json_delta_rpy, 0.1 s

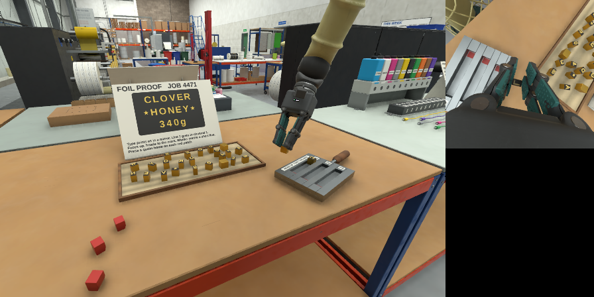R 570 -386 960, -10 54 -84, 98 18 0, 20. Base. Camera 225 105 1210, 72 -55 -43, -61 -80 0

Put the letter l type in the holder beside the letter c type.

{"arm": {"position": {"x": -10.4, "y": -13.5, "z": -2.3}, "rotation": {"roll": -0.1, "pitch": -0.2, "yaw": -2.0}, "grip": 0.09}}
